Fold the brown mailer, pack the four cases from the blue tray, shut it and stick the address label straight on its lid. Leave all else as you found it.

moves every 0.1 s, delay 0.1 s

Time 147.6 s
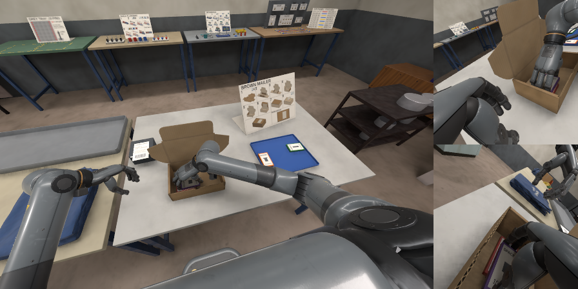C549 R467659325498600501402498478088t516491623i528595625m506598624r483596621e571606294 L416632312532594491473500404036t517480623i526427625m506427624r485427621e404613209 E486549

Rt500499500m500501500
Rt500499500i500502500m500502500r500502500
Rt500498500i500502500m500503500r500502500
Ri500503500m500504500r500503500
Rt500498499i501507499m500510500r499507500
Ri501507499m500511501r499507500
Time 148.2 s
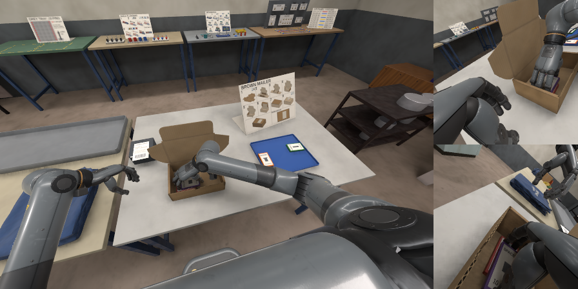C549 R467659325498600501402499478093t516489622i528598625m506598623r483599621e571606294 L416632312532594491473500404036t517480623i526427625m506427624r485427621e404613208 E486549

Rt501499500i501508498m500511501
Rt501499500i500503499m500511501
Rr500501500
Ri500499500
R500502500m500501500
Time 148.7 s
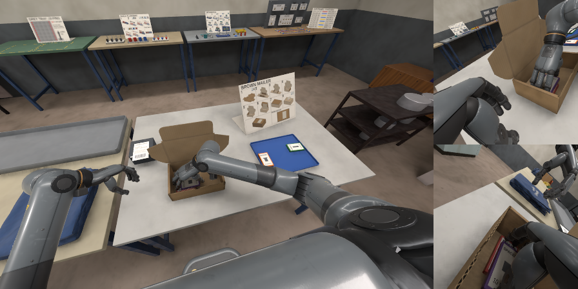C549 R467659325498600501402499478096t517487622i529607623m506612625r482606621e571606294 L416632312532594491473500404036t517480623i526427625m506427624r485427621e404613208 E486549

R501498500m500499500
R501489500m500498500
R500473500m500497500
R499462500m500496500
R500460499
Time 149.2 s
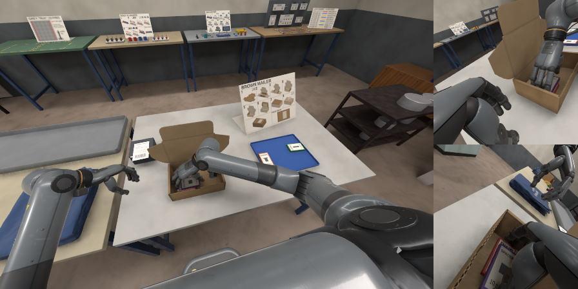C549 R468653324500600500402500478096t517487622i529606623m506610624r482607621e572605295 L416632311533594491473500404036t517480623i526427625m506427624r485427621e404613208 E486549

R512468500499504500500m500498500
R534479502499510500500
R550488504500515500500e544497476
R555493507500516500500e545495471
R554496509500516500500
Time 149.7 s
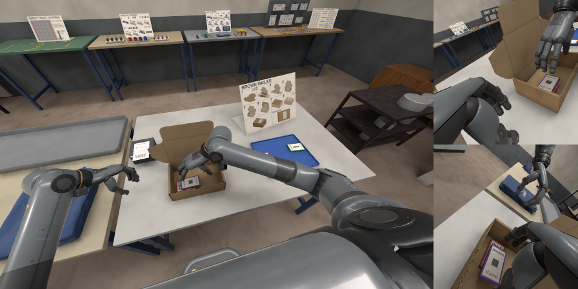C549 R481638325500600500400500492096t517487622i529606623m506608624r482607621e584601292 L416632311533594491473500404036t517480623i526427625m506427624r485427621e404613208 E486549

R553497512500516499500
R552498514500516499500
R552499515500516500500
R552499516500516500500
R552499517500516500500e522485473
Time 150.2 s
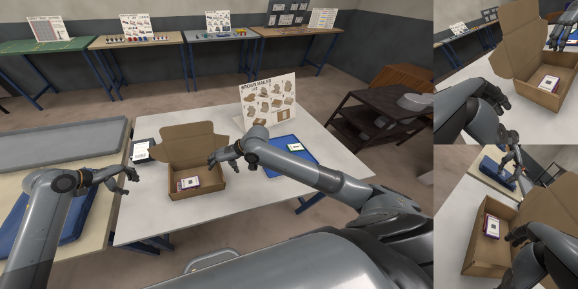C549 R510636332500600501403500523096t517487622i529606623m506607624r482607621e606593276 L416632312533594491473500404036t517480623i526427625m506427624r485427621e404613208 E486549

R551499519500516499500
R550500520500517499500
R551501521500517500500
R550501521500516500500
R550501522500516499500
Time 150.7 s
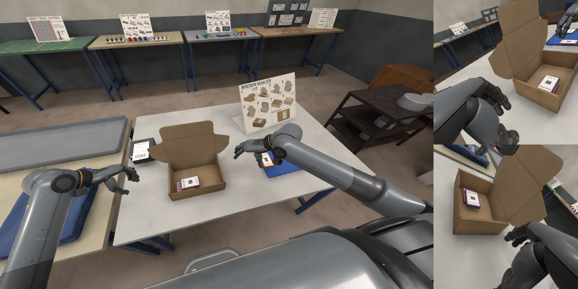C549 R538636343500600501415500552096t517487622i529606623m506607624r482607621e616585262 L416632312533594491473500404036t517480623i526427625m506427624r485427621e404613208 E486549

R550501523500516499500
R548502524500516500500
R548502525500517500500
R548503525500517499500
R548503526500516499500
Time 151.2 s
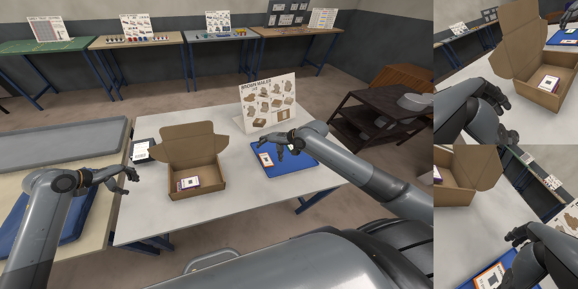C549 R566637355500600500435500576096t517487622i529606623m506607624r482607621e618583257 L416632312533594491473500404036t517480623i526427625m506427624r485427621e404613208 E486549

R547503527501516500500
R547504528501516500500
R546505529500516499500
R546506530500517499500
R544510530501517499500
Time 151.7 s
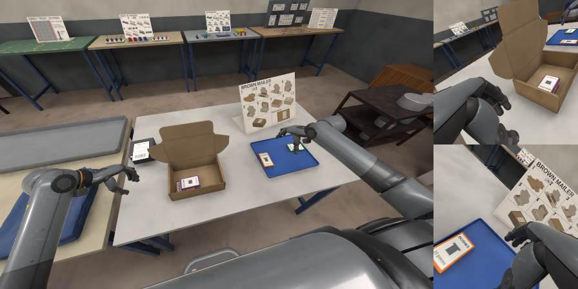C549 R592640370500600500461500592096t517487622i529606623m506607624r482607621e616584261 L416632312532594491473500404036t517480623i526427625m506427624r485427621e404613208 E486549

R541515529501516500500
R530513522501512499500
R514507511501506499500
hold
hold
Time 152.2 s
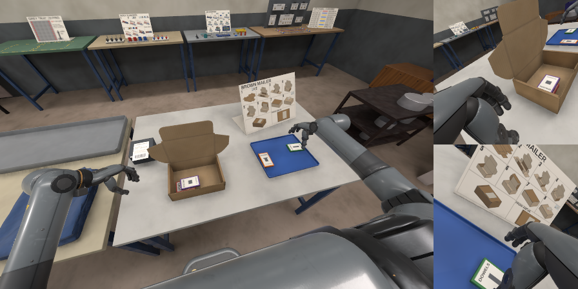C549 R610646382500600500485500599096t517487622i529606623m506607624r482607621e612587270 L416632311532594491473500404036t517480623i526427625m506427624r485427621e404613208 E486549

hold
hold
R500505500t500502501i499492502m500497500r500497500
R501509500t500507502i499486502m500491500r501492500
R501510500500501500500t500511501i499486501m500488500r501489500
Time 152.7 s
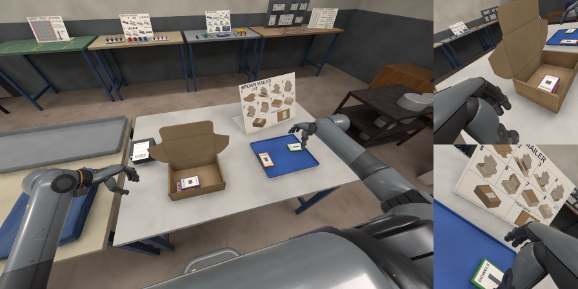C549 R610646383500600500485500599096t517488622i529604624m506607624r482606621e612587270 L416632312532594491473500404036t517480623i526427625m506427624r485427621e404613208 E486549

R501509500t500513501i500495500m500488500r501490499
R501510499i500497500m500495500r501491500
R501511499m500495500r500496500
R500510500t500495499i500499500m500499500r500497500
R500510500500501500500t500501500i500495500m500495500
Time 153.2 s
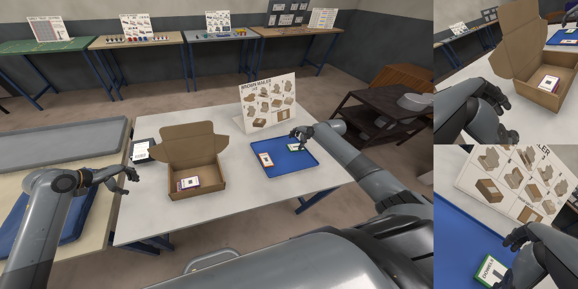C549 R611652382500600500485500599072t517503624i528591625m506593624r483591621e610590271 L416632312532594491473500404036t517480623i526427625m506427624r485427621e404613208 E486549

R501510500t499500500i500501500m500499500
R500510500t500508500i500498500m500498500
R500510500t500513500i500495500m500497500
R500511500t501516500i499492500m500496500
R500515500t500498500i500501500m500501500
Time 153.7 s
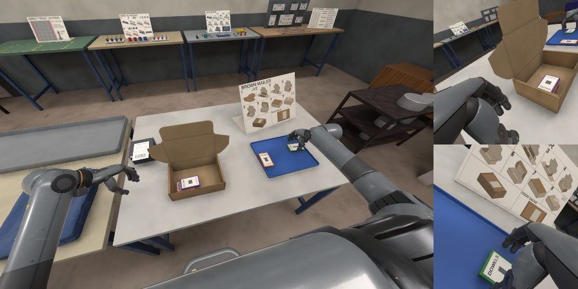C549 R611658382500600500486500599064t517508624i527587625m506589624r484590621e608592272 L416632312532594491473500404036t517480623i526427625m506427624r485427621e404613208 E486549

R500518500500501500500t500490499i501506500
R500514500t499488499
Rt500493499
Rt500494500
hold
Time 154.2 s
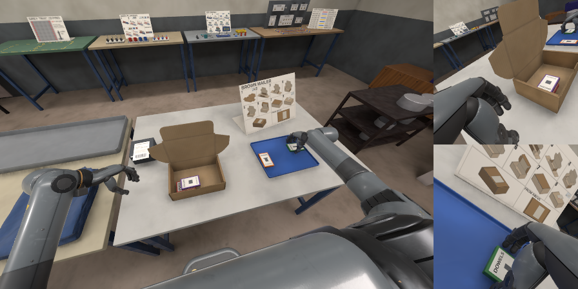C549 R611662384500600500487500599067t516506624i527590625m506590624r484590621e607594274 L416632312533594491473500404036t517480623i526427625m506427624r485427621e405613209 E486549

Rt500502500i500498500m500497500r500497500
Rt500504500i500496500m500495500r500495500
Rr500495500
Rt500505500i500496500m500495500r500495500
Rt500505500i500496500m500495500r500495500
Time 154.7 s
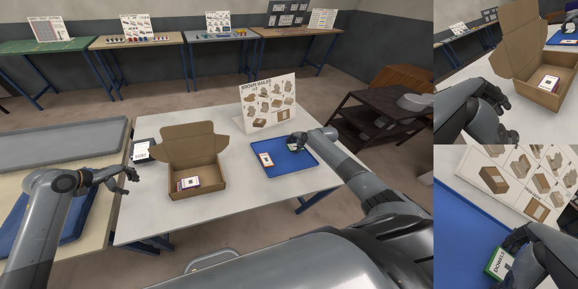C549 R611662383500600500487500599064t516506623i527588625m506586624r484586621e607594274 L416632312533594491473500404036t517480623i526427625m506427624r485427621e405613209 E486549

Ri500496500m500495500r500495500
Rt500505500i500495500m500495500r500495500
Rt500506500m500495500r500495500
Ri500495500m500495500r500495500
Ri500495500m500495500r500495500
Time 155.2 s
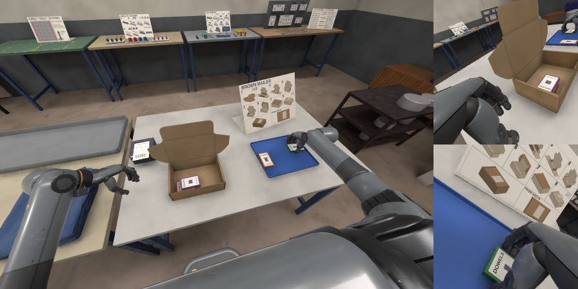C549 R611662383500600500487500599058t517507623i527585625m506579624r485579621e607594274 L416632312533594491473500404036t517480623i526427625m506427624r485427621e405613209 E486549

Rt500501500m500495500r500495500
Ri500495500m500501500r500501500
Ri500495500r500501500
hold
Ri500495500
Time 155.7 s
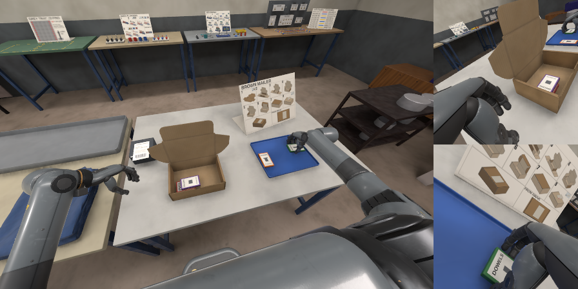C549 R611662383500600501487499599056t517506623i527582625m506577624r485576621e607594274 L416632312533594491473500404036t517480623i526427625m506427624r485427621e404613209 E486549

hold
Ri500495500
hold
Ri500495500
hold
Ri500495500
hold
Ri500495500
Ri499495500
hold
Ri499494499
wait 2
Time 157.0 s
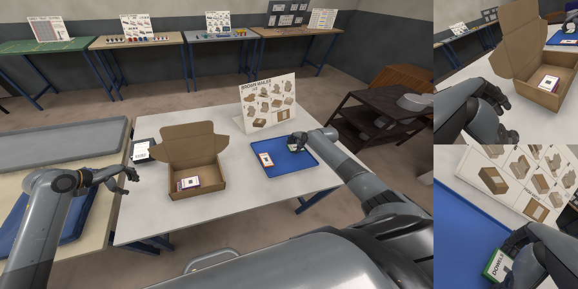C549 R611662383500600501487499599054t516506623i526576625m506578624r485576621e607594274 L416632312533594491473500404036t517480623i526427625m506427624r485427621e404613209 E486549

Rt501509500i500498500m500499500r500499500
Rt501515500i500495500m500497500r500498500
R501506498t501520499i499492499m500495499
R501498498i499490498r500497499
R499487498t501518499i499488498m500495499
R489472493500499500500
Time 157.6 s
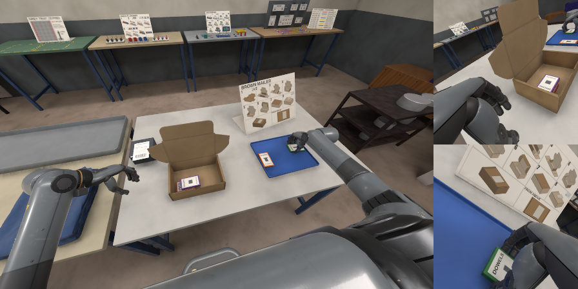C549 R611662383500600500487500599050t517510623i526576625m506576624r485576621e607593273 L416632312533594491473500404036t517480623i526427625m506427624r485427621e404613208 E486549

R476462485
R465467478
R459475476500499500500
R455483476499498500500
R453487476
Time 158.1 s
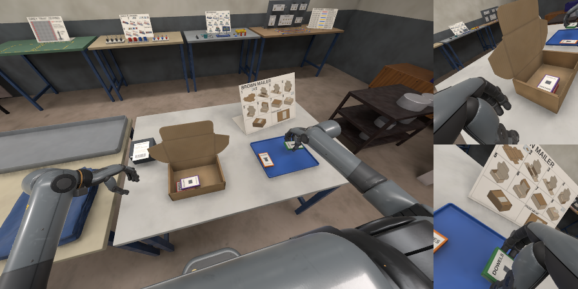C549 R597646374500600501486499599050t516509624i526575625m506576624r485575621e613590262 L416632312533594491473500404036t517480623i526427625m506427624r485427621e404613209 E486549

R453489475
R453490475500499500500
R452491475
R452493476499499501500
R452494478499498501500
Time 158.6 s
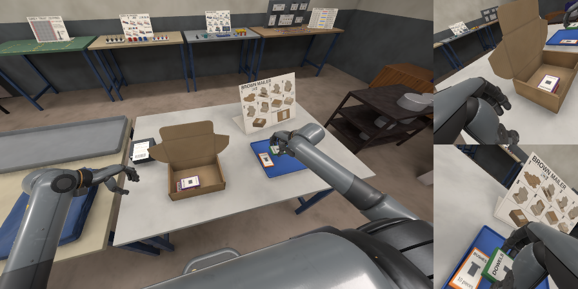C549 R571640361501600500484500599050t516509624i526575625m506576624r485575621e612594255 L416632312532594491473500404036t517480623i526427625m506427624r485427621e404613208 E486549

R451495478
R451496478500499500500
R451496478500499500500
R451497480498498500500
R450498481496498500500
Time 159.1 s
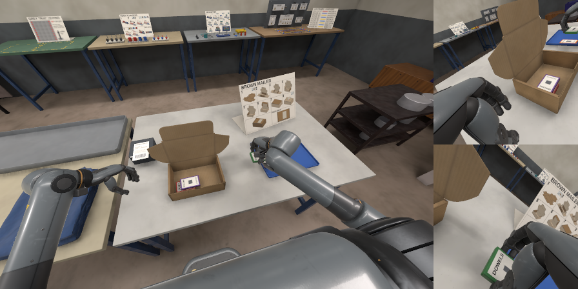C549 R544637349500600500482500598050t516509624i526575625m506576624r485575621e606601256 L416632312532594491473500404036t517480623i526427625m506427624r485427621e404613208 E486549

R450499482495499499500
R449499482496499498500
R449500483499499499500e473514522
R449501483503499500500e473513516
R449502484504499502500e470514513
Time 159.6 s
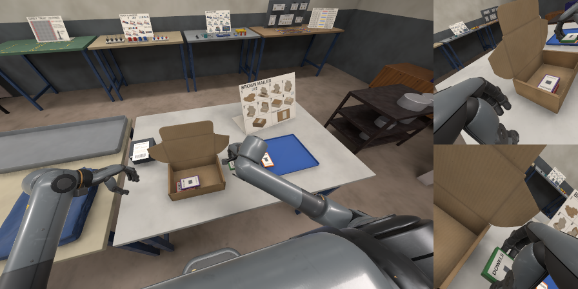C549 R517637338502600495480506598050t516509624i526575625m506576624r485575621e593610267 L416632311532594491473500404036t517480623i526427625m506427624r485427621e404613208 E486549

R449503486503499503500e468514512
R448506489502499502500
R452508492501499500500
R470505495500499500500
R491501498
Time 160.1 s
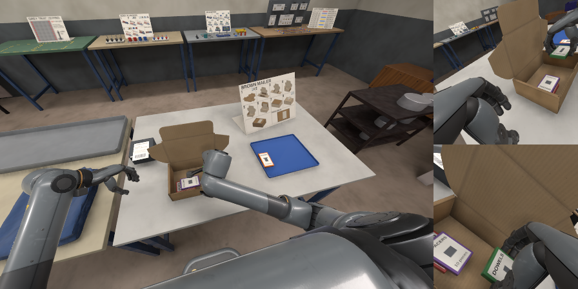C549 R488639332501600500478500598050t516509624i526575625m506576624r485575621e574617275 L416632312532594491473500404036t517480623i526427625m506427624r485427621e404613208 E486549

R500500500
R502500500
hold
hold
R499516501
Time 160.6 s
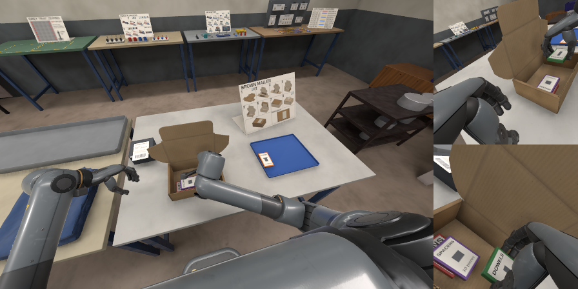C549 R486640331500600500478500598050t516509624i526575625m506576624r485575621e572617275 L416632312532594491473500404036t517480623i526427625m506427624r485427621e404613208 E486549

R500532502
R500538502501499500500
R499537502e504500495
R499532501e503500497
R499524500
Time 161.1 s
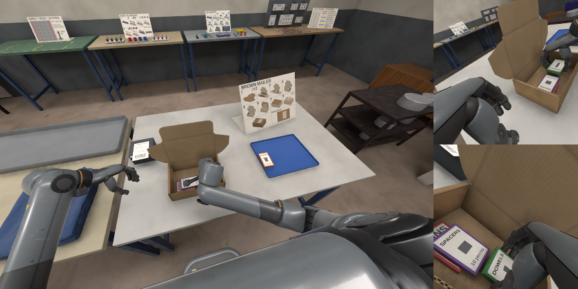C549 R485655332500600500477500597050t516509624i526575625m506576624r485575621e573618272 L416632312532594491473500404036t517480623i526427625m506427624r485427621e404613208 E486549

R500513500
R500504499
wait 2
Rt501509500i500495500m500498500r500499500
Rt501500500i500500501m500499500r500499500
Rt500499500i500501500m500501500r500501500
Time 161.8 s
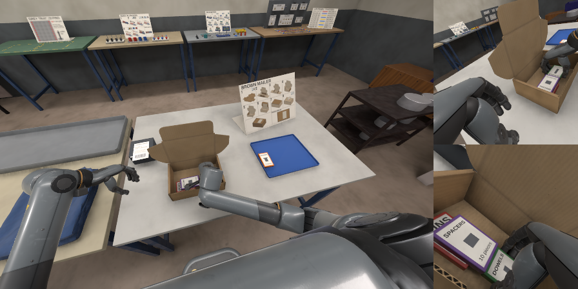C549 R485661333500600500477500597050t516509624i526575625m506576625r485575621e573618272 L416632312532594491473500404036t517480623i526427625m506427624r485427621e404613208 E486549

R501503500t500499500i500502500m500502500r500502500
Rt500499500i500503500m500503500r500503500
Rt500498500i500504500m500503500r500503500
Rt500493500i501514500m500511500r499512500
Rt501491500i502518499m500511500r499512500
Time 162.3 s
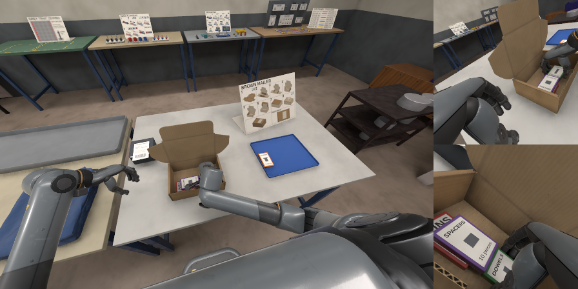C549 R485661333500600501477499597055t516506624i526577625m506579625r485578621e574618272 L416632312532594491473500404036t517480623i526427625m506427624r485427621e404613208 E486549

Ri502516499
Rt501495500i501509499
R500500499t500499500i500499500
R500497499t500504500i500495501
R500486499t500504500
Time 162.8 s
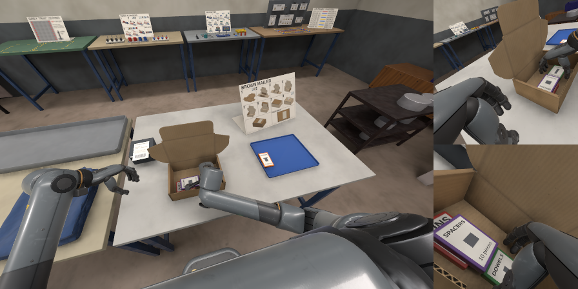C549 R485662333500600500477500597078t517497624i528595624m506589625r484590621e574618272 L416632312532594491473500404036t517480623i526427625m506427624r485427621e404613208 E486549

R500469500t500504500i500497500
R500458500
R500455499t500508501i500495500m500498500e496497512
R511462501t499500500i500499500m500501500e505495508
R530476504t500500499i500501500m500501500e521493497
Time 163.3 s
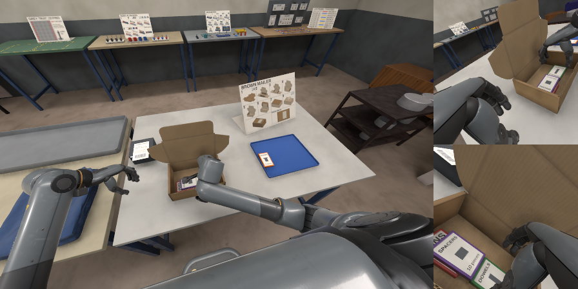C549 R485645332500600501477499597069t517504624i527589625m506589625r484590621e573617275 L416632312533594491473500404036t517480623i526427625m506427624r485427621e404613208 E486549

R545487506499501500500t500498499e533491489
R550492508498501499500e535489487
R549494511497501498500e532487488
R547496513495501498500e529485491
R547498515495501499500
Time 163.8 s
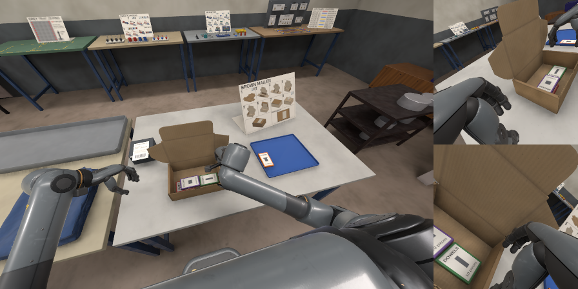C549 R507637336501600498478502598069t517504623i527590625m506590625r484590621e588612270 L416632312532594491473500404036t517480623i526427625m506427624r485427621e404613208 E486549

R547499515
R548499515501500501500
R548500516506501501500
R547502517507502501500
R545504519
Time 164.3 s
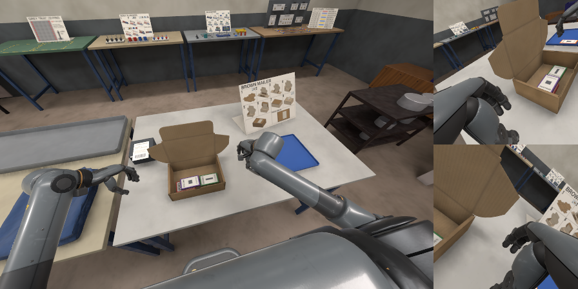C549 R534636344500600497479503598069t517504623i527590625m506590625r484590621e603603260 L416632312533594491473500404036t517480623i526427625m506427624r485427621e404613208 E486549

R544506522
R544508524500501499500
R540513524
R536520523500501500500
R525518518
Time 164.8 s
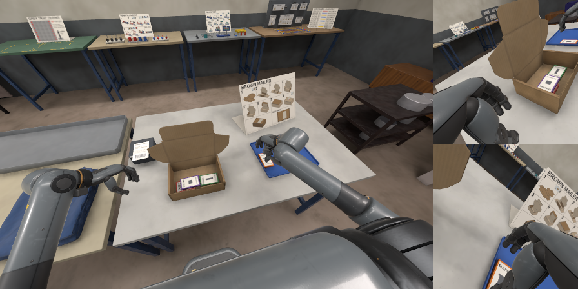C549 R558641356500600500481500598069t517504623i527590625m506590625r484590621e609597256 L416632312533594491473500404036t517480623i526427625m506427624r485427621e404613208 E486549

R511509508
hold
hold
hold
hold
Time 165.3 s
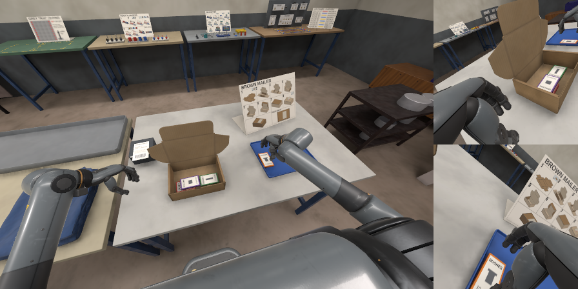C549 R565645361500600500481500598069t517504623i527590625m506590625r484590621e609597257 L416632312533594491473500404036t517480623i526427625m506427624r485427621e404613208 E486549

R500505500t500498500i500502500m500502500r500502500
R500509500t500492500i501508500m500508500r499508500
R500510500t500487500i501513500m500513500r499510500
R500510500t500486499i501513499m500514500r499510500
R499509500r499507500
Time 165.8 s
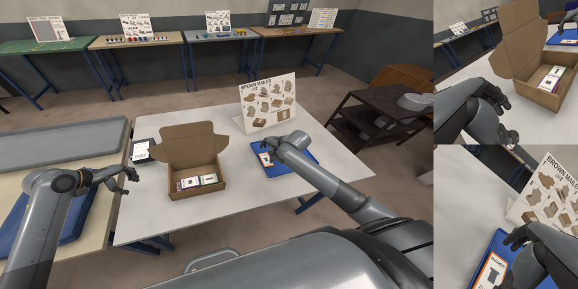C549 R565649361500600500482500598085t517496624i528598625m506598625r483597621e609598256 L416632312532594491473500404036t517480623i526427625m506427624r485427621e404613208 E486549

R500509500i500503499r499506500
R500510500r500505500
R500511500
R500510500
R500510500
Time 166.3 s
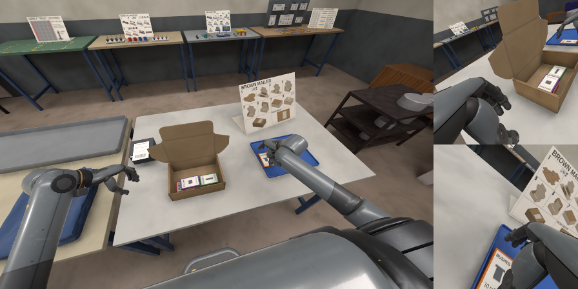C549 R565654361500600500482500598096t517488622i529606623m506607625r482607621e607600256 L416632312532594491473500404036t517480623i526427625m506427624r485427621e404613208 E486549

R500510500
R500510500
R500515500
R500518500
R500512500
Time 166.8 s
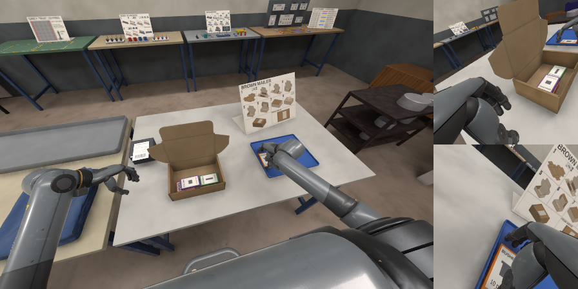C549 R565661361500600500482500598096t517488622i529606623m506607625r482607621e605602256 L416632312532594491473500404036t517480623i526427625m506427624r485427621e404613208 E486549

R500508498
hold
hold
hold
Rt501499500
Rt500510502i500496502m500494501r500495500
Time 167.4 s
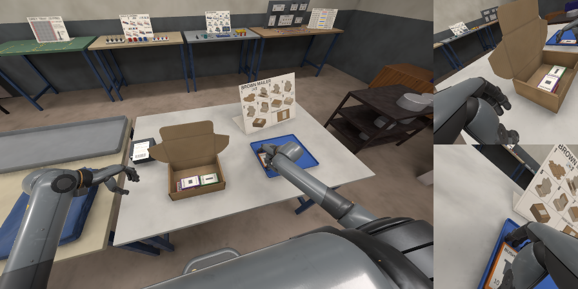C549 R565662362500600502482498598096t516487622i529606623m506607624r482607621e604603256 L416632312533594491473500404036t517480623i526427625m506427624r485427621e404613209 E486549

hold
Rt500506502i500496501r500495500
Rt500501501i499494500m500493501r500495500
Rr500495500
R501507499i500495500r500495500
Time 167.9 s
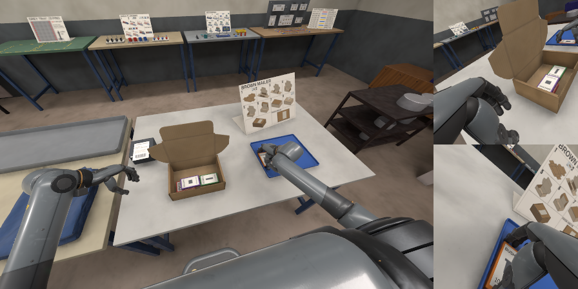C549 R565662362500600502482498598096t516490623i528599625m506606624r483600621e604603256 L416632312533594491473500404036t517480623i526427625m506427624r485427621e404613209 E486549

Ri499495500m500493501r500495500
Rt501501500i499494500m500493501r500495500
Rr500495500
Rt501499500i499493500m500493501r500501500
Ri499493500m500493501
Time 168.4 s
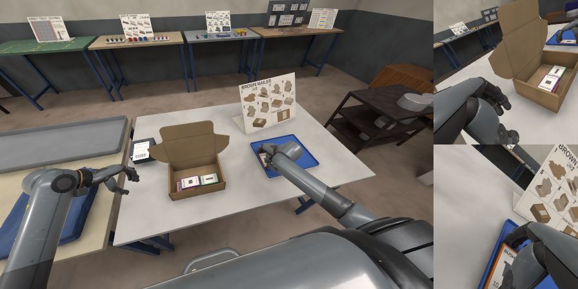C549 R564662362500600502482498598095t516487622i528594624m506604624r483593621e604603256 L416632312533594491473500404036t517480623i526427625m506427624r485427621e404613209 E486549

Ri499493501m500493501
Ri500498501
Rm500493501
hold
Ri500499500
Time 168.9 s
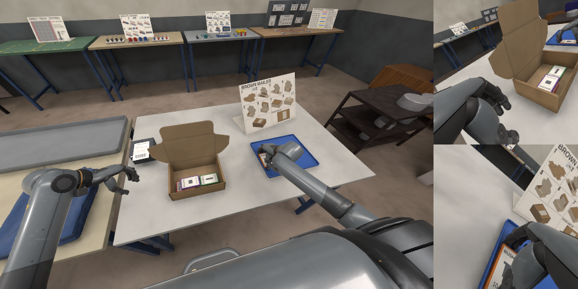C549 R564662362500600503481497598093t517487622i528593625m506600624r483595621e604603256 L416632312533594491473500404036t517480623i526427625m506427624r485427621e404613209 E486549

Rm500494500
hold
hold
Rm500493501
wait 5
Rm500499501
Rt500506502i500495501m500497501r500499500
Rt500513504i499492501m500495501r500498500
Rt500517504i499489501m500493501
Rt501516504r500497500
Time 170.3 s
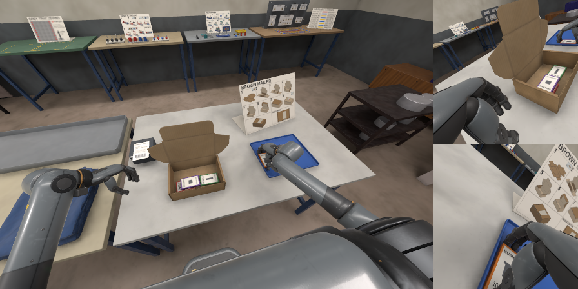C549 R565662362500600502481498598090t516488622i528593625m506597624r483595621e604603256 L416632312533594491473500404036t517480623i526427625m506427624r485427621e404613209 E486549

R501504498t501516504i499487500m500491500
R501495498
R499481496498496500500i499486500m500494500r500497500e512486502
R491463493499486500500e522472505
R481456486500477500500e525464507
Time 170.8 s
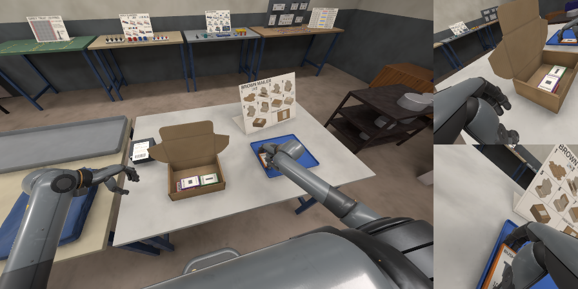C549 R564659360500600500479500598087t516489622i528592625m506593624r483593621e606601255 L416632311532594491473500404036t517480623i526427625m506427624r485427621e404613208 E486549

R470462479500474500500
R461471476499473500500
R456480476499473500500
R453485476499473500500
R452489476499474500500t502517504m500498501r500497500
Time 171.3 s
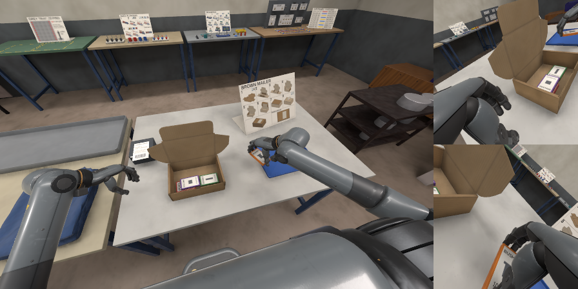C549 R547641350500600501437500578087t516489622i528591625m506593624r483593621e616586260 L416632312532594491473500404036t517480623i526427625m506427624r485427621e404613208 E486549

R450492477500474500500
R449495479500473500500
R448496481499473501500
R449498482499474501500
R448500483499474500500
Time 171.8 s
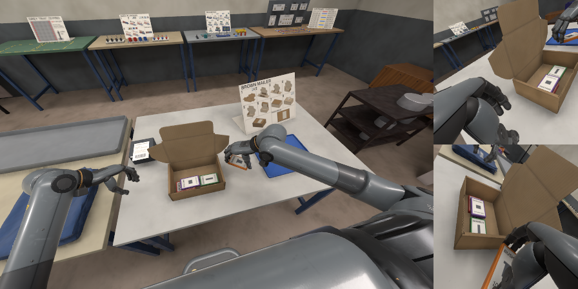C549 R520637339500600501407500538087t517489623i528592625m506593625r483592621e611586274 L416632312532594491473500404036t517480623i526427625m506427624r485427621e404613208 E486549

R447502485500474500500
R447504487500474500500
R447506489500474500500
R456506492500478501500
R477504496500488501500
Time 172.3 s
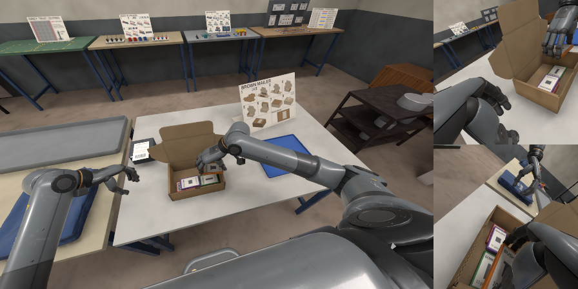C549 R491639331501600501401501488087t517489623i528592625m506593625r483592621e592593293 L416632312532594491473500404036t517480623i526427625m506427624r485427621e404613208 E486549

hold
hold
hold
hold
R481501497
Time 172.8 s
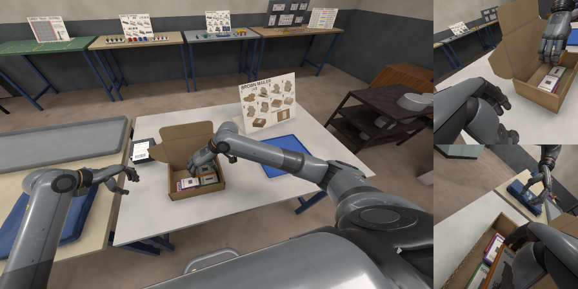C549 R485640330500600501403500478087t517489623i528592625m506593625r483592621e586595297 L416632312532594491473500404036t517480623i526427625m506427624r485427621e404613208 E486549

R464503493
R460509492
R463516493500501500500
R473526494
R483533496500500500500
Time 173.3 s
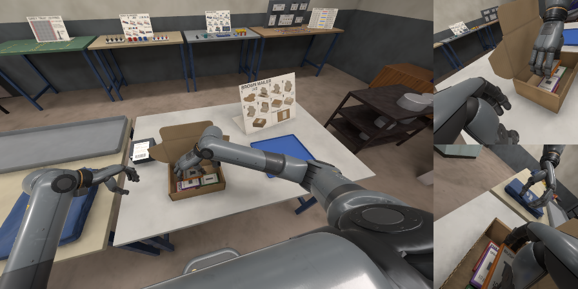C549 R469644327500600500402500478087t517489623i528592625m506593625r483592621e574599300 L416632312532594491473500404036t517480623i526427625m506427624r485427621e404613208 E486549

R493529498t500516503m500497499r500497501
R498519499
R500510499
hold
Rt501516504r500498500
